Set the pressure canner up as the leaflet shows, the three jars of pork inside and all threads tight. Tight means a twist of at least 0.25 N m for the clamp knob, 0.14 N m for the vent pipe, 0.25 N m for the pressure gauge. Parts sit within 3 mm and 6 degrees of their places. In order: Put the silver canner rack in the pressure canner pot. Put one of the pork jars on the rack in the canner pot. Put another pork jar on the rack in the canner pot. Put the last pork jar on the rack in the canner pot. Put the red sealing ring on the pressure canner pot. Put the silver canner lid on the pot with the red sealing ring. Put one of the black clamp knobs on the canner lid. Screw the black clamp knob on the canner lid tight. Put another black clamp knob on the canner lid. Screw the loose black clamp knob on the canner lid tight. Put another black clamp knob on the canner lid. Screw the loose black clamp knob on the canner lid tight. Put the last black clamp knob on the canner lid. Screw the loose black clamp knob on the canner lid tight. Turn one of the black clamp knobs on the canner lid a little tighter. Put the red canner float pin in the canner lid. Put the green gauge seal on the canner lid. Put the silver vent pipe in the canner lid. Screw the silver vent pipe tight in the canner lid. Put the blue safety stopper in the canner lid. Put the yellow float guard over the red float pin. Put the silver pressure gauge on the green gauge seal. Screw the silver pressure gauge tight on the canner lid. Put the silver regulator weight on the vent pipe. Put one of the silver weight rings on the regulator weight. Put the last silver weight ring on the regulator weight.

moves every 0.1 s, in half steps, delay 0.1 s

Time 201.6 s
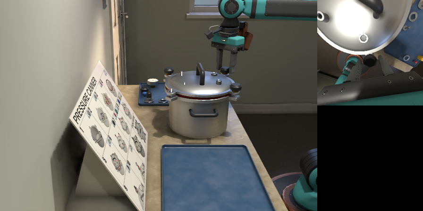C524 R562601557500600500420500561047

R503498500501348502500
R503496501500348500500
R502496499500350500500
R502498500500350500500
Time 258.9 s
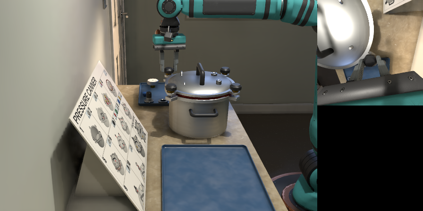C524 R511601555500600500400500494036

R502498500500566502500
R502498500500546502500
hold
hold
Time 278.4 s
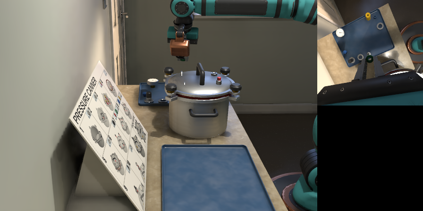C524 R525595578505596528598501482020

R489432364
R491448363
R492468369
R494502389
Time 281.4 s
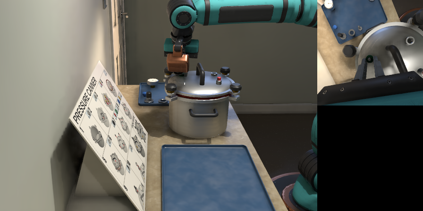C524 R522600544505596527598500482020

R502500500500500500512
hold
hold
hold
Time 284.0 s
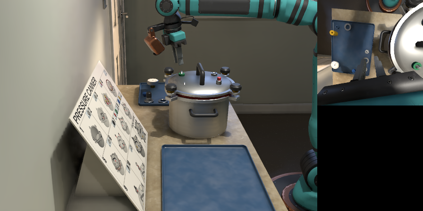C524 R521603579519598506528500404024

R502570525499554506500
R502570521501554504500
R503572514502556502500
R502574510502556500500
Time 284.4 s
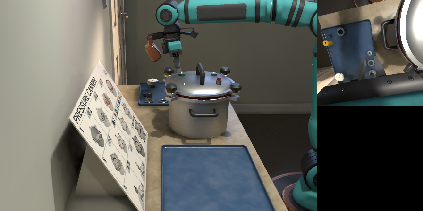C524 R521613583518598500500500400024

R500576506500554500500
R500570502500544500500
R502560500500534502500
R501542498500522502500
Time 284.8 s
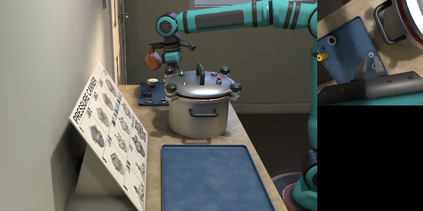C524 R521625584517598495473500404024

hold
hold
hold
hold
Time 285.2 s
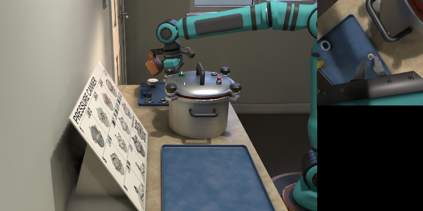C524 R521629584516599494466500406024

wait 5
R503510497
R504522499
R503538497
R501548497
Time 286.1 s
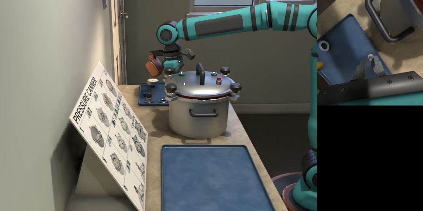C524 R521632584516599494466500406024

R501546497
R501540497
R502524499
hold
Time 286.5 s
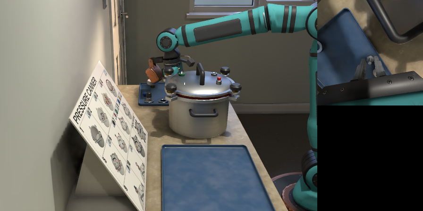C524 R521638584516599494466500406024

hold
hold
R502498499500500500476
hold
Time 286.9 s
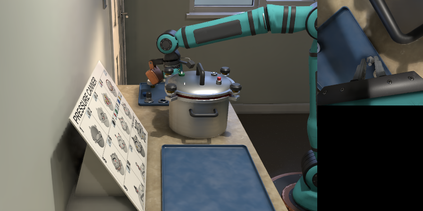C524 R521639584516599494466500406013

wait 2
R501494497
R501478497
R501456497
R504428499
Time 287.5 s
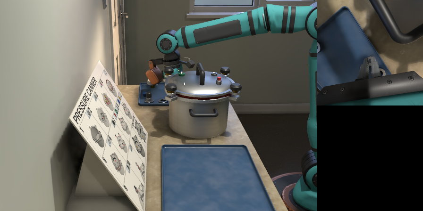C524 R521638584516598494466500406008

R504410501
R502410499
R502422499
R501446497
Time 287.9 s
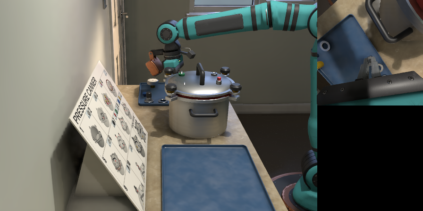C524 R521626584516599494466500406008

hold
hold
hold
hold
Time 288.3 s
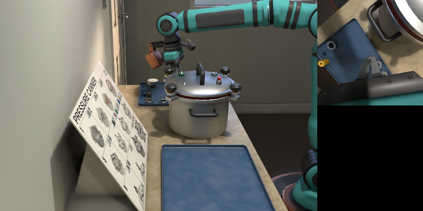C524 R521621584516598494466500406008

hold
R503472497500494500500
R501444491500486500500
R501408474500476500500
R501386451500470500500
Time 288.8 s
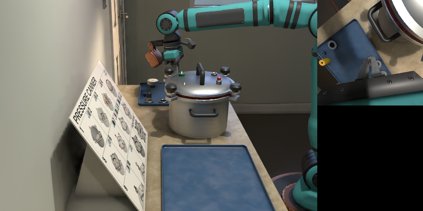C524 R521617583517598495470500405008

R503378426500466500500
R503380406500464500500
R508390390500462500500
R509400377500462500500
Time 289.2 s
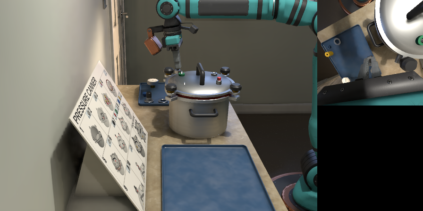C524 R521600573517599498487500401009

R509412364500462500500
R508420355498462500500
R507432350498462498500
R506442350498462498500
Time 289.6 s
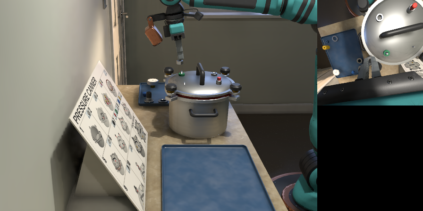C524 R522587554517599502507501400009

R508460352498462500500
R510482358498464500500
R509516380498466500500
R506546407498470500500
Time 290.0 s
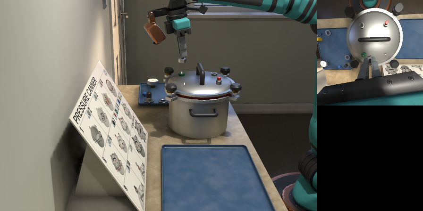C524 R523581532517598505526501403009

R504564443498478499500
R503564472
R504544489
R503524497499496502500
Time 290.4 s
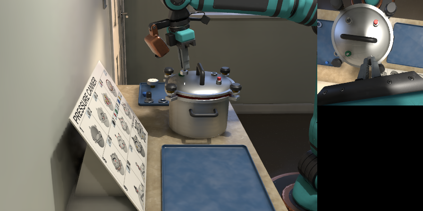C524 R523590523517598507537500407009

hold
hold
R502500501500500500500
hold
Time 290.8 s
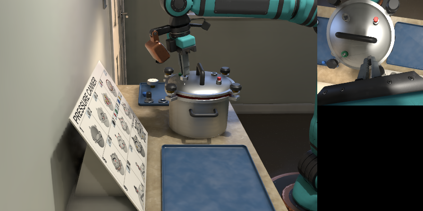C524 R523592522516599507538500408009

hold
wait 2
R503498503
hold
hold
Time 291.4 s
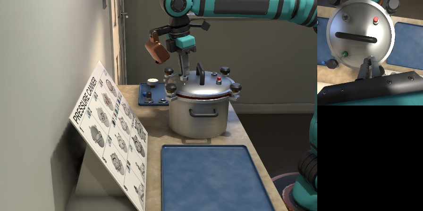C524 R523592522516598507538500408009

R504504502
R504508500
R504514500
R503514499
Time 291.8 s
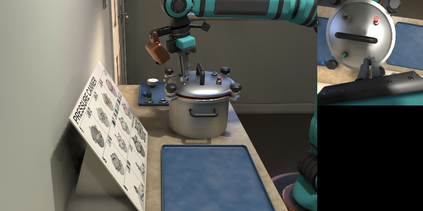C524 R523594523516598507538500408009

R503512499
R502512501
R502508501
hold
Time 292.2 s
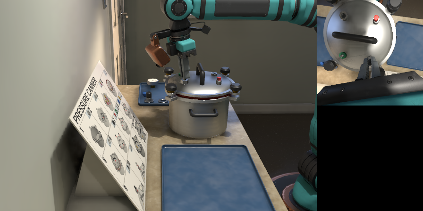C524 R523595522516599506538500408009

hold
R501502503500500500527
hold
hold
hold
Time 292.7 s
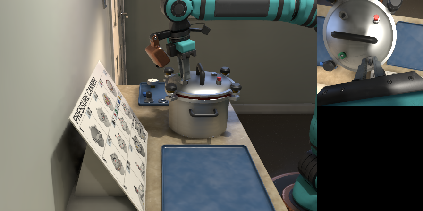C524 R523596522516598506538500408036

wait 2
R503502499498500506500
R501512498494500515500
R502520496491500522500
R499524497489500528500
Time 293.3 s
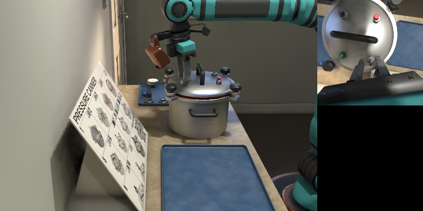C524 R523597522513599505538500408036

R499520497490478524500
R500512500491438518500
R500504500494398508500
R503500499496370503500
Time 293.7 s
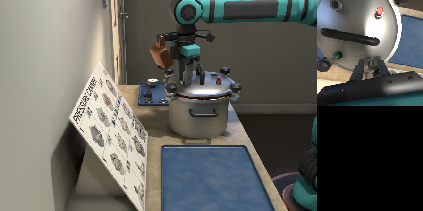C524 R523600522501600501551500414036

R503498500499358502500
R503498500500354500500
R503496501500354500500
R502498499500354500500
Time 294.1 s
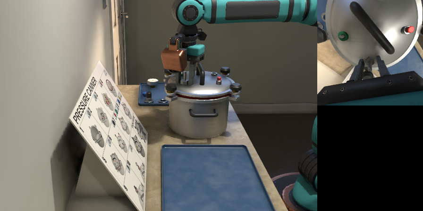C524 R523600522500600500595500469036

R502498500500354500500
R502498500500352500500
R502498500500352500500
R502498501500352500500
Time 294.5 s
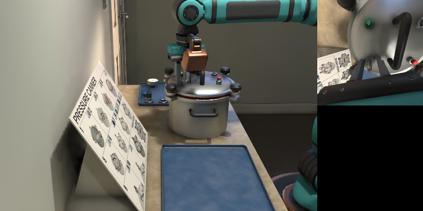C524 R523600522500600500590500543036

R502498501500376500500
R503498500500416500500
hold
hold
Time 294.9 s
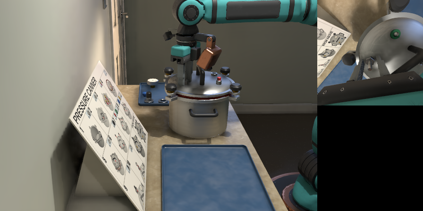C524 R523600522500600500549500587036

hold
hold
hold
R501498502500500500464
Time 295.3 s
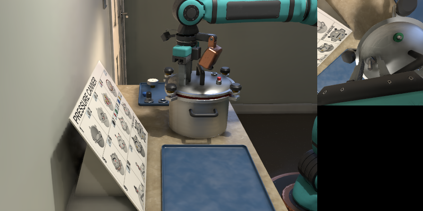C524 R523600522500600500545500589036

hold
hold
hold
R503498501500526500500
R501498502500570500500
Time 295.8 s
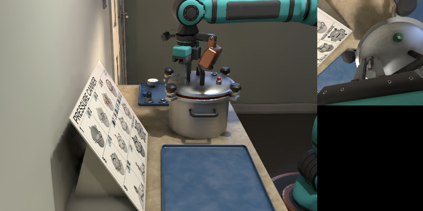C524 R523600522500600500545500589022

R501498502500614500500
R501498502500642500500
R501498502500654500500
R503498502500658500500
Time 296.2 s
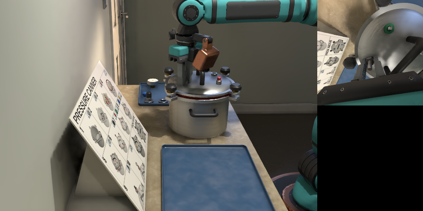C524 R523600522500600500585500553022

R504498502500660500500
R503498503500662500500
R504498502500662500500
R505498503500662500500
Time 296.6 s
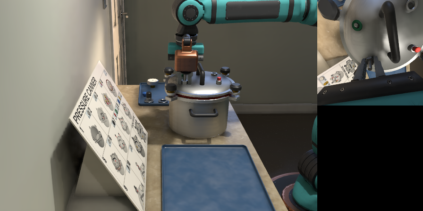C524 R523600522500600500597500474022

R505498502500662500500
R507498503500662500500
R506498503500662500500
R506498502500662500500
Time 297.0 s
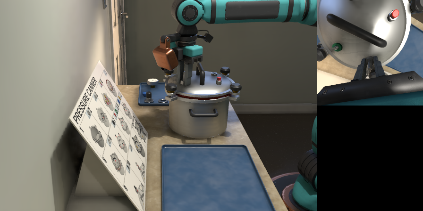C524 R522600522500600500546500411022

R506498502500662500500
R506496501500662500500
R506496502500662500500
R506498500500662500500
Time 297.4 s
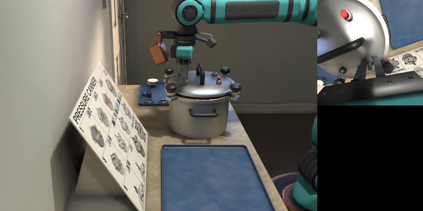C524 R522600522500600500465500406022

R506498499500662500500
R506496498500662500500
R507496498500662500500
R505496498500662500500
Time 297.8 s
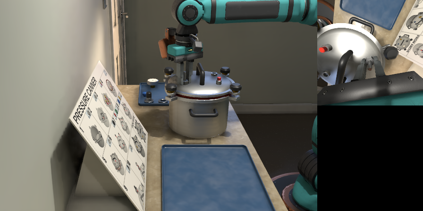C524 R523600522500600500407500463022

R505496497500662500500
R504496498500660500500
R504496497500660500500
R504496499500662500500
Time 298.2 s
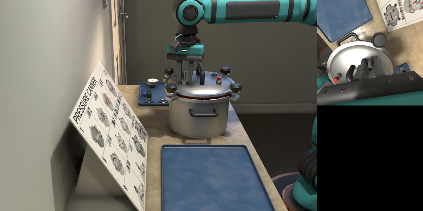C524 R523601522500600500410500544022

R502496499500638500500
R501496499500594500500
hold
hold
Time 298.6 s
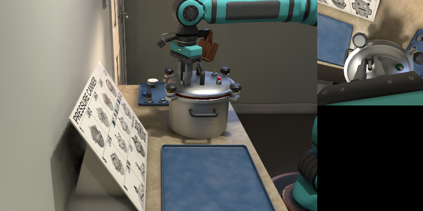C524 R523601522500600500457500590022

hold
hold
hold
R500496500500498500514
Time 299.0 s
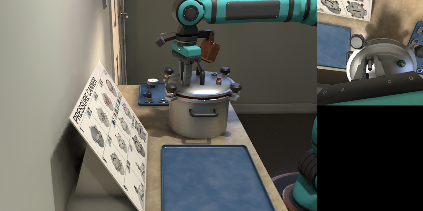C524 R523601522500600500461500592022

hold
R502498501
hold
R504498500500476500500
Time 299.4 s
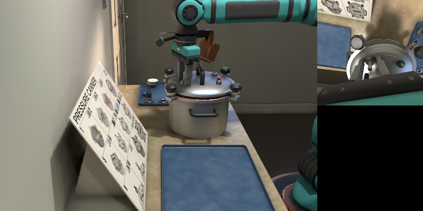C524 R523600522500600500461500592036

R503498499500434500500
R503498499500392500500
R502498501500364500500
R502498501500350500500
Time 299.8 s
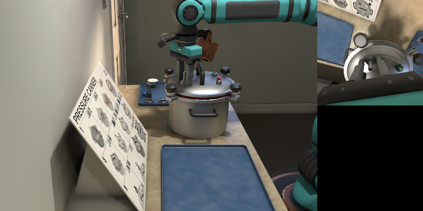C524 R523600522500600500433500574036

R503498500500346500500
R502498499500344500500
R502496499500344500500
R502496500500344500500
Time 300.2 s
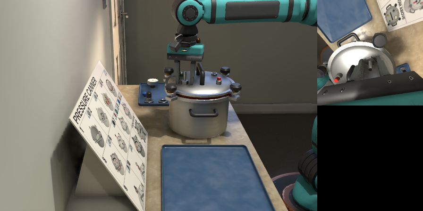C524 R523600522501600500400501505036

R502496500500344500500
R502498501499344502500
R504498502499344502500
R503498502499344502500
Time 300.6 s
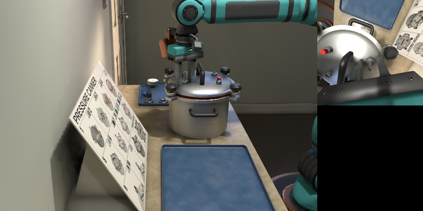C524 R523600522500600501427501431036

R504496502500344500500
R503498501500346500500
R502498499500346500500
R502498500500346500500
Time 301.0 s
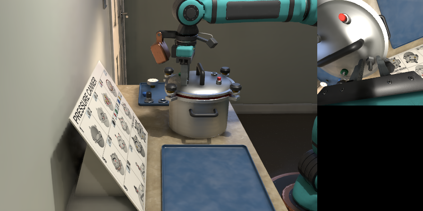C524 R523600522500600500499500400036

R502498500500344500500
R502498501500344500500
R502498501498344499500
R502498501498344499500
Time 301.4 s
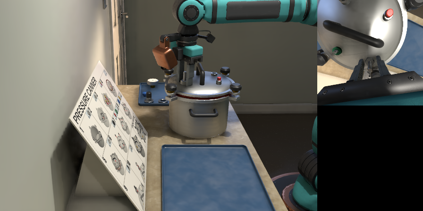C524 R523600522500600500571501430036

R501498502499344498500
R503498501500344500500
R502498499500344500500
R502498500500344500500
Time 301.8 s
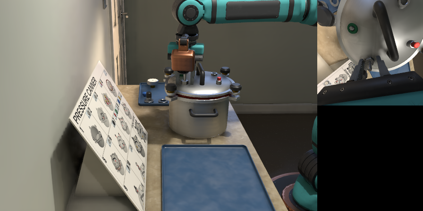C524 R523600522500600500600500503036

R500498500500344500500
R500498500500368500500
R502498501500412500500
R503498500
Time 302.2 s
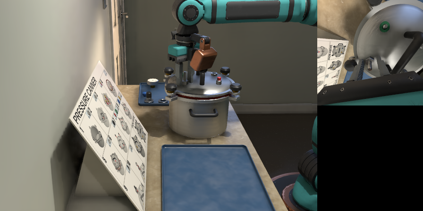C524 R523600522500600500570500572036

hold
hold
R503498500500498500500
hold
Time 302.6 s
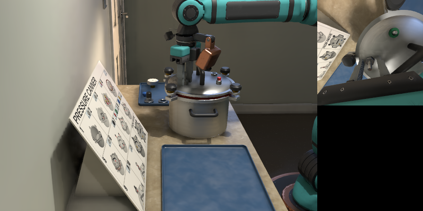C524 R523600522500600500560500580036

R503498500500500500464
hold
hold
hold
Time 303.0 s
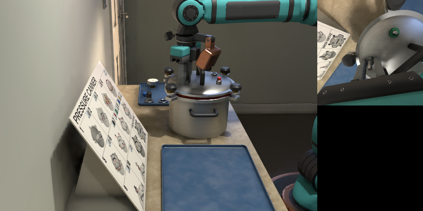C524 R523601522500600500560500580022

R501498502500524500500
R501496502500566500500
R501496502500610500500
R501496501500638500500
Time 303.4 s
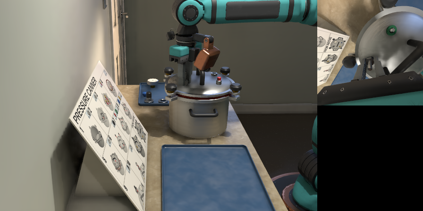C524 R523601522500600500577500563022

R502496501500650500500
R502496501500654500500
R502496501500654500500
R502496500500656500500
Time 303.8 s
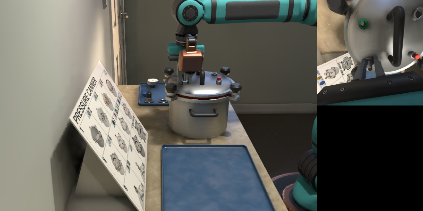C524 R523601522500600500600500491022

R504496502500656500500
R505496503500656500500
R504496503500656500500
R504498502500656500500
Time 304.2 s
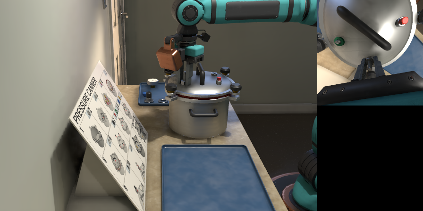C524 R523601522500600500563500422022

R504498501500656500500
R506496501500656500500
R506496500500656500500
R506496498500656500500
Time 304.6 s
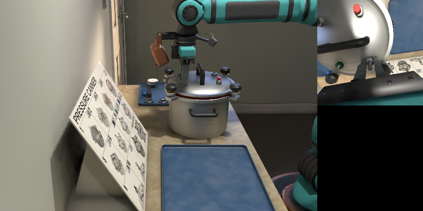C524 R522601522500600500487500401022

R506496499500656500500
R506496498500656500500
R506496499500656500500
R506496497500656500500
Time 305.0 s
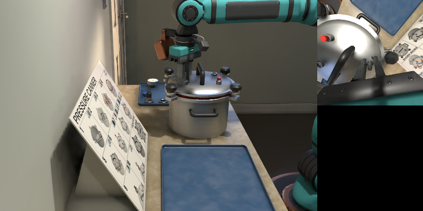C524 R523601522500600500420500441022

R504496498500656500500
R503496497500656500500
R505496497498656500500
R504496496498656500500
